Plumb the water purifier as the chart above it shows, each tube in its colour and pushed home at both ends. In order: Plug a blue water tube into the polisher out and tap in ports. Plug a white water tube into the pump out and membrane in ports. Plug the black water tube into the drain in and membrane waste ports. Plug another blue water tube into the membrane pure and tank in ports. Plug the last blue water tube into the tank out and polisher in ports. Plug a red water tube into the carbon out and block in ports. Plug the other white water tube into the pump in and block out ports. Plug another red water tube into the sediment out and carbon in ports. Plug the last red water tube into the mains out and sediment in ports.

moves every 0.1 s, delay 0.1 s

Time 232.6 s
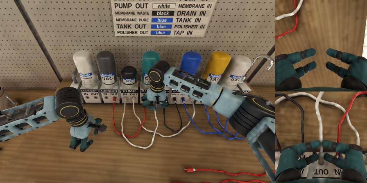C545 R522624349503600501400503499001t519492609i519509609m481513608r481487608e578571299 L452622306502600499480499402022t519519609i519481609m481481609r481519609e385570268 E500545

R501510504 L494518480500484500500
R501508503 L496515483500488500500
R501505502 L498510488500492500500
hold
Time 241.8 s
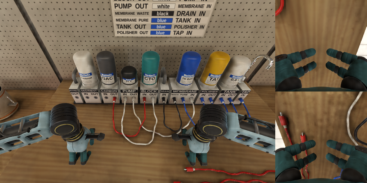C544 R551628298498600498501502600022t519481609i519519609m481519609r481481609e619571264 L450629299501600499500499400022t519519609i519481609m481481609r481519609e383571263 E500545

hold
hold
B498495500
B496486500
B493476500
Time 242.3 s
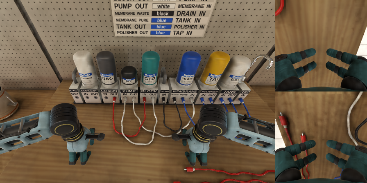C544 R551628298499600497501503600022t519481609i519519609m481519609r481481609e620571264 L450629299501600499500499400022t519519609i519481609m481481609r481519609e383571263 E500545

B490466499
B487457499
B485450500
B484444500
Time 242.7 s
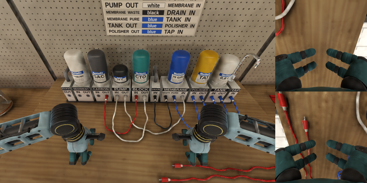C544 R551628298499600497501503600022t519481609i519519609m481519609r481481609e623571263 L450629299501600499500499400022t519519609i519481609m481481609r481519609e386571262 E500545

B482439499
B481436499
B480434499
B480433499
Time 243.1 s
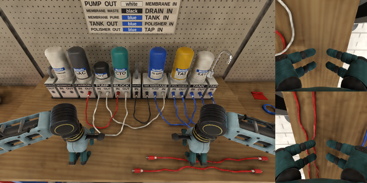C544 R551628298499600497501503600022t519481609i519519609m481519609r481481609e620571264 L450629299501600499500499400022t519519609i519481609m481481609r481519609e383571263 E500545

B480435499
B482438499
B483442499
B485448500
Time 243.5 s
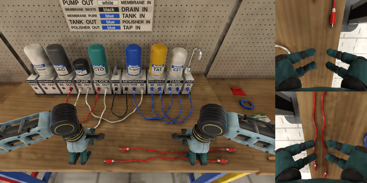C544 R551628298498600498501502600022t519481609i519519609m481519609r481481609e622571263 L449629299501600499500499400022t519519609i519481609m481481609r481519609e385571263 E500545

B487456500
B489464500
B492473499
B495483500
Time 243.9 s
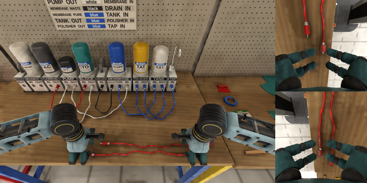C544 R550628298498600498501503600022t519481609i519519609m481519609r481481609e618571264 L449629299501600499500499400022t519519609i519481609m481481609r481519609e382571263 E500545

hold
hold
hold
R499502499 L500502499 B500500500
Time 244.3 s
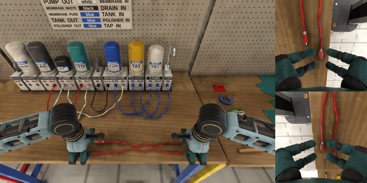C544 R550628298498600497501503600022t519481609i519519609m481519609r481481609e618571264 L449629299501600499500499400022t519519609i519481609m481481609r481519609e382571263 E500545

R502505499 L502503499
R502508500 L503507499
R501510502 L501511500500499500500
R500512502 L500513500
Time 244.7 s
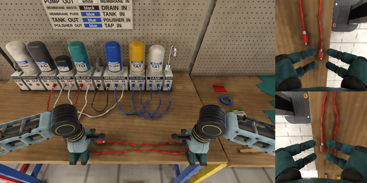C544 R551629298498600497501503600022t519481609i519519609m481519609r481481609e619572264 L450630299501600499500499400022t519519609i519481609m481481609r481519609e383571264 E500545

R500513501 L500514499
R500513500 L501514499
R501513499 L501514500
R501513499 L501515500
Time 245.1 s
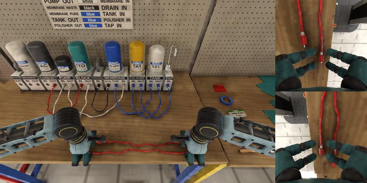C544 R551633299498600497501503600022t519481609i519519609m481519609r481481609e619573264 L450634299501600499501499400022t519519609i519481609m481481609r481519609e384573263 E500545

R501514500 L500515500
R500514500 L501515498
R500513500 L500514498
R500511500 L500511499
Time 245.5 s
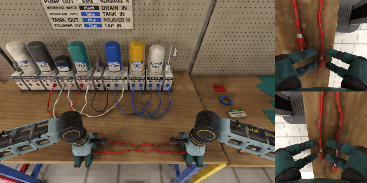C544 R551638299498600497501503600022t519481609i519519609m481519609r481481609e618574264 L450639300501600499501499400022t519519609i519481609m481481609r481519609e384575263 E500545

R500509500 L500508499
hold
R500503499 L500503499
hold
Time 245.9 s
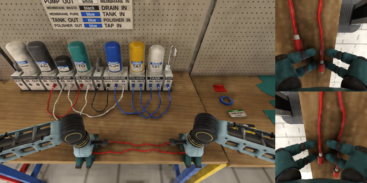C544 R551641300498600497501503600022t519481609i519519609m481519609r481481609e618576264 L450642300501600499501499400021t519519609i519481609m481482609r481519609e385576263 E500545

hold
R501502499 L501503499
R502502499m500500501 L502503499t500500501i500500501
Lr500500501
Rt500500501i500500501
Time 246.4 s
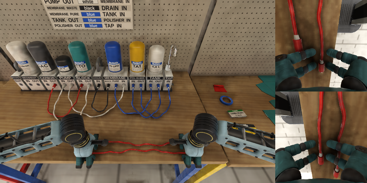C544 R551641300498600498501502600022t519481609i519519609m481519609r481481609e618576264 L451642300501600500501500400021t519519609i519481609m481482609r481519608e385576264 E500545

Rr500500501
Rt500505501i500495501m500495501r500505501 L502503499t500496501i500505501m500504501r500496501
Rt500505500i500495500
Rt500505500i500495500m500495500r500505500 Lt500495500m500504500r500496500
Rt500505500i500495500m500495500r500505500 Lt500495500i500505500m500505500r500495500
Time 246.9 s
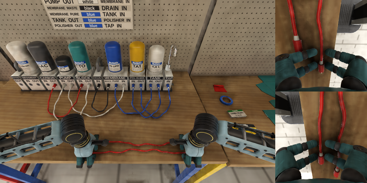C544 R552641300498600498501502600014t519485609i519515609m481515609r481485609e618576264 L451642300501600499501499400013t519515609i519485609m481485609r481515609e385576264 E500545

Rt500505500i500495500m500500501r500500501 Lt500495500i500505500
Rt500505500i500495500m500501500r500499500 Lt500496501m500499501r500501501
Rt500505500i500495500 Lt500496501i500504501
Rt500505500i500495500 Lt500496501i500504501
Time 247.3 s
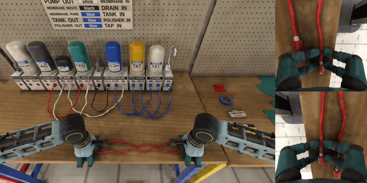C544 R552641300498600498501502600003t519491609i519510609m481515608r481486609e618576264 L451642300501600499501499400003t519509609i519490609m481486608r481514608e385576264 E500545

Rt500503500 Lt500495501i500505501
R501502499500500499500t500501499i500498499m500497499r500503499 Lt500499500i500501500m500501500r500499500
Rt500503498i500495497m500495498r500505498 L500503500t500498498i500504497m500505498r500495498
Lt500497497i500505496m500506497r500494497
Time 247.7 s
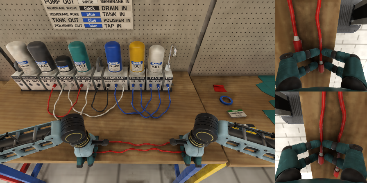C544 R552641300498600498501502600002t519492609i519510609m481514608r481486609e618575264 L451642300502600499501499400002t519508610i519490609m481485609r481515609e385576264 E500545

Rt500503498 Li500505497
Lr500496498
hold
R500499499 L500500500
R500495499 L500497500
R500491499 L500493499
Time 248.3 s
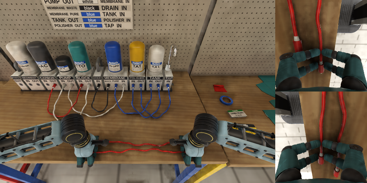C544 R552641300499600498501502600002t519492609i519510609m481514608r481487608e618575264 L451642300502600499501499400001t519508609i519491609m481487608r481513608e385576264 E500545

R500488498 L500490499
R500487498 L500487498
R500486498 L500486498
R500489500 L500489499
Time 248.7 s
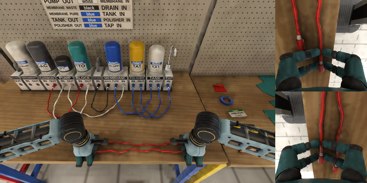C544 R552637299499600498501502600002t519492609i519510609m481514608r481487608e618574263 L451639299501600499501499400001t519508609i519491609m481487608r481513608e385576264 E500545

R500493500 L500493500
hold
hold
hold
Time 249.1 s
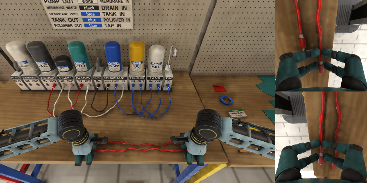C544 R552635299499600498501502600002t519492609i519510609m481514608r481487608e619574263 L451637300501600499501499400001t519508609i519491609m481487608r481513608e384575264 E500545

R498494500500497500500 L501493500500502500500
R497487502500495500500 L502486502500505500500
R494476505500490501500 L504475505500509500500
R491469507500487501500 L506467507500513500500
R490465509500485501500 L507464509500515500500
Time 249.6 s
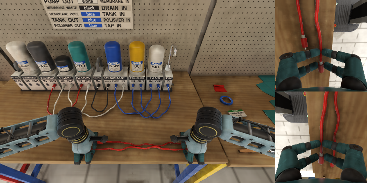C544 R551632300499600498496502600002t519492609i519510609m481514608r481487608e618573265 L451633300501600499496499400001t519508609i519491609m481487608r481513608e385574265 E500545

R490467509500484500500 L509466510500517500500
R489470510500483500500 L510470510500517500500
R489473510500483500500 L510473510500517500500
R487476511500482500500 L511476511500517500500
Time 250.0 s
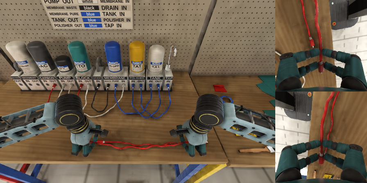C544 R548621303499600497479502598002t519492609i519510609m481514608r481487608e616572269 L454622304501600499479499402001t519508609i519491609m481487608r481513608e386572269 E500545

R487479511500482500500 L510479512500518500500
R486482511500482500500 L511482512500518500500e511494517
R485483512500482500500 L512483512500518500500
R485483513501482500500 L513483512500518500500
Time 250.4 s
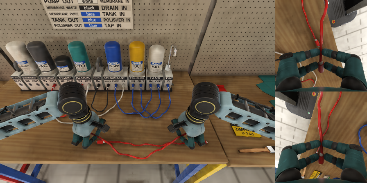C544 R544614307499600497460503592002t519492609i519510609m481514608r481487608e612571275 L457615308501600499460499408001t519508609i519491609m481487608r481513608e390571275 E500545

R486483513501481500500 L514483512501519500500
R486484513501481500500 L514485513501519500500
R485486513501481499500 L515486513501519500500
R483489514501481499500e483494519 L515489514501519501500
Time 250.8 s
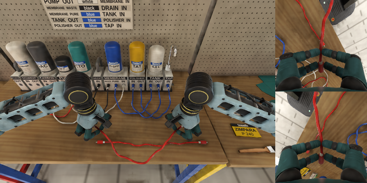C544 R539609311500600497440502580002t519492609i519509609m481514608r481487608e606571282 L462610313501600499440499420001t519508609i519491609m481487608r481513608e395569281 E500545

R483492515501481499500e484490518 L515491515501519500500
R486495513501483500500e488488515 L514494513501517500500
R489496511501486500500e492489511 L511496510501514500500
Re495492507 L507498505
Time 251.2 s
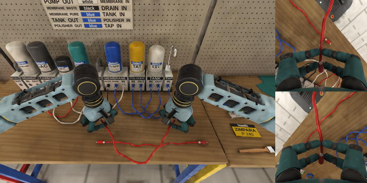C544 R535607316502600498426503568002t519492609i519509609m481514608r481487608e602568286 L466607317500600499427499432001t519508609i519491609m481487608r481513608e399569285 E500545

hold
hold
hold
hold
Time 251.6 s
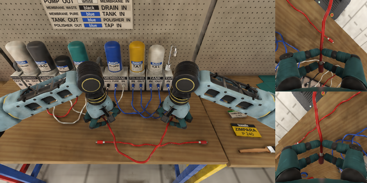C544 R534606318502600499422502562002t519492609i519509609m481514608r481487608e601566288 L468607319500600500422500438001t519508609i519491609m481487608r481513608e401568287 E500545

hold
B500501500
B500503500
B501504500
B501506500
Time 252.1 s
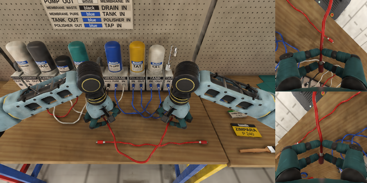C544 R534606318502600499422502562002t519492609i519509609m481514608r481487608e601566288 L468607319500600500422500438001t519508609i519491609m481487608r481513608e401568287 E500545

B502507500
B502508500
L500499500500501500500 B502509500
B501510500
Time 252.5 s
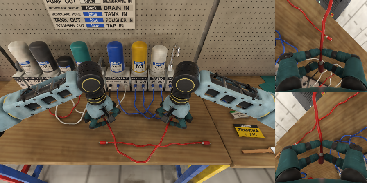C545 R534606317502600499422502562002t519492609i519509609m481514608r481487608e601566288 L468607319500600500422500438001t519508609i519491609m481487608r481513608e401568287 E500545

L500499499 B502510500
B502510500
B502511500
B502510500
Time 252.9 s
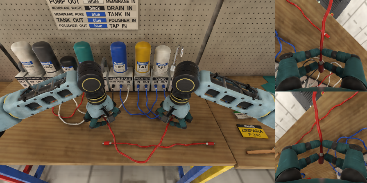C544 R534606318502600499422502562002t519492609i519509609m481514608r481487608e602566288 L468607319500600500421500438001t519508609i519491609m481487608r481513608e402568287 E500545

B502509500
B501508500
B501508500
B501507500
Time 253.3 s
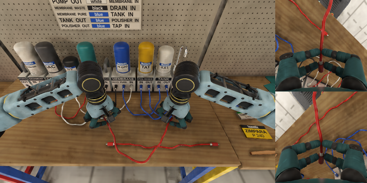C545 R534606317502600499422502562002t519492609i519509609m481514608r481487608e602566288 L468607319500600500421500438001t519508609i519491609m481487608r481513608e401568287 E500545

B501505500
B501503500
B501502500
B501504500
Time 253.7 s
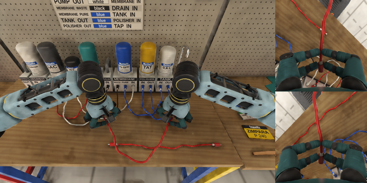C544 R534606318502600499422502562002t519492609i519509609m481514608r481487608e602566288 L468607319500600500421500438001t519508609i519491609m481487608r481513608e401568287 E500545

B502513500
B505527500
B508541500
B510551500
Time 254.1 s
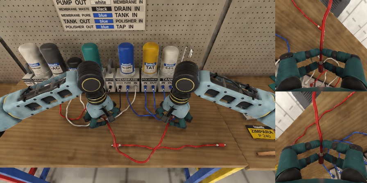C544 R532606318501600499422501562002t519492609i519509609m481514608r481487608e599566289 L467606319499600500421499438001t519508609i519491609m481487608r481513608e398568287 E500545

B510556500
B510555500
B509549500
B508538500
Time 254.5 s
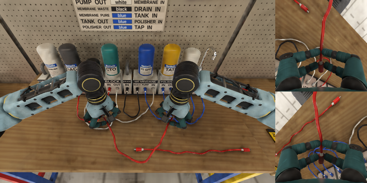C545 R534606317502600499422502562002t519492609i519509609m481514608r481487608e605566287 L468607319500600500421500438001t519508609i519491609m481487608r481513608e405568286 E500545

B505525500
hold
hold
B500500500
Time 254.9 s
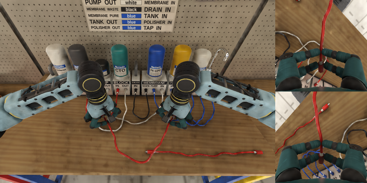C545 R535606317502600499422502562002t519492609i519509609m481514608r481487608e603566287 L469607319500600500421500438001t519508609i519491609m481487608r481513608e403568287 E500545

hold
B501502500
B501503500
B501504500
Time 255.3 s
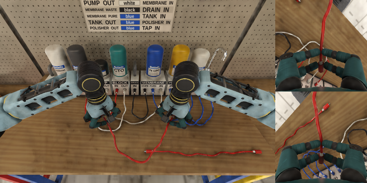C544 R534606318502600499422502562002t519492609i519509609m481514608r481487608e602566288 L468607319500600500421500438001t519508609i519491609m481487608r481513608e401568287 E500545

B500504500
B501505500
B501506500
B501506500
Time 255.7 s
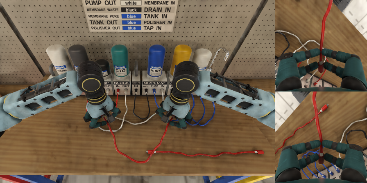C544 R534606318502600499422502562002t519492609i519509609m481514608r481487608e601566288 L468606319500600500421500438001t519508609i519491609m481487608r481513608e401568287 E500545

B501506500
B501507500
B501507500
B502508500
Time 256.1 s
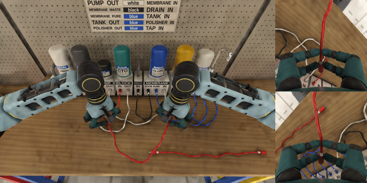C545 R534606317502600499422502562002t519492609i519509609m481514608r481487608e601566288 L468607319500600500421500438001t519508609i519491609m481487608r481513608e401568287 E500545

B502508500
B502509500
B502509500
B502510500
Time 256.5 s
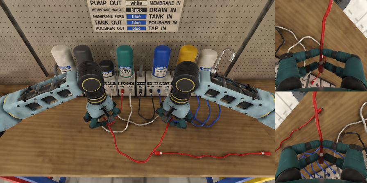C545 R534606318502600499422502562002t519492609i519509609m481514608r481487608e602566288 L468607319500600500421500438001t519508609i519491609m481487608r481513608e401568287 E500545

B501510500
B502510500
B502510500
B502510500
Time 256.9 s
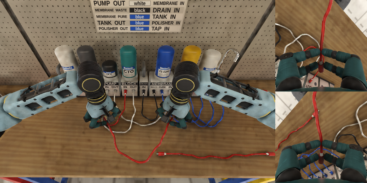C544 R534606318502600499422502562002t519492609i519509609m481514608r481487608e602566288 L468606319500600500421500438001t519508609i519491609m481487608r481513608e402568287 E500545

B502511500
B502511500
B502511500
B502511500
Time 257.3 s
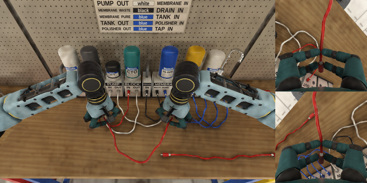C544 R534606317502600499422502562002t519492609i519509609m481514608r481487608e601566288 L468607319500600500421500438001t519508609i519491609m481487608r481513608e401568287 E500545

B502511500
B502511500
B502511500
B502511500
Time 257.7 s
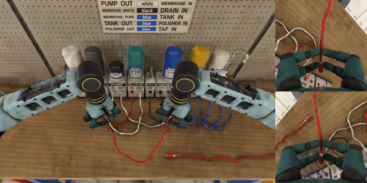C544 R534606318502600499422502562002t519492609i519509609m481514608r481487608e602566288 L468607319500600500421500438001t519508609i519491609m481487608r481513608e402568287 E500545

B502511500
B502511500
B502511500
B502510500
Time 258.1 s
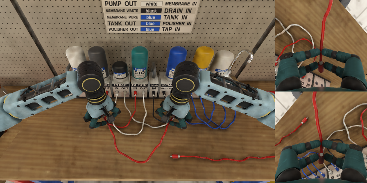C544 R534606318502600499422502562002t519492609i519509609m481514608r481487608e601566288 L468607319500600500421500438001t519508609i519491609m481487608r481513608e401568287 E500545

B502510500
B502510500
B502509500
B502509500
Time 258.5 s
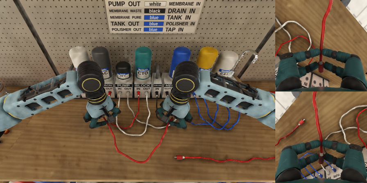C544 R534606318502600499422502562002t519492609i519509609m481514608r481487608e602566288 L468607319500600500421500438001t519508609i519491609m481487608r481513608e401568287 E500545

B502509500
B502508500
B501507500
B501507500
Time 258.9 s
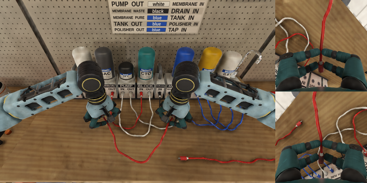C545 R534606317502600499422502562002t519492609i519509609m481514608r481487608e602566288 L468607319500600500421500438001t519508609i519491609m481487608r481513608e402568287 E500545

B501507500
B501507500
B501506500
B501505500
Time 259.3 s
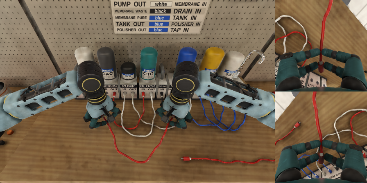C544 R534606318502600499422502562002t519492609i519509609m481514608r481487608e602566288 L468607319500600500421500438001t519508609i519491609m481487608r481513608e401568287 E500545

B501504500
B501504500
B501504500
hold
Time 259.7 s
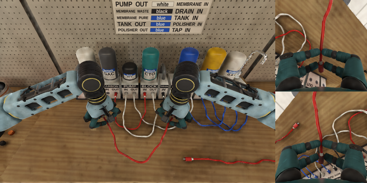C544 R534606318502600499422502562002t519492609i519509609m481514608r481487608e601566288 L468607319500600500421500438001t519508609i519491609m481487608r481513608e401568287 E500545

B500502500
hold
hold
B501501500
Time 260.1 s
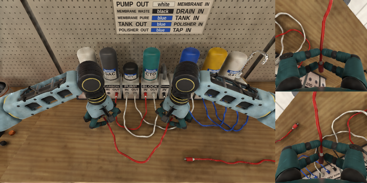C544 R534606317502600499422502562002t519492609i519509609m481514608r481487608e601566288 L468607319500600500421500438001t519508609i519491609m481487608r481513608e401568287 E500545

hold
B501503500
B500504500
B501506500
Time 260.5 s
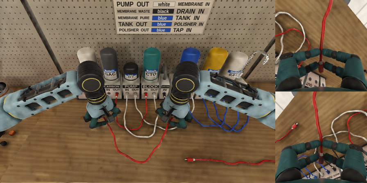C545 R534606317502600499422502562002t519492609i519509609m481514608r481487608e601566288 L468607319500600500421499438001t519508609i519491609m481487608r481513608e401568287 E500545

B501507500
B502509500
B502509500
B502510500
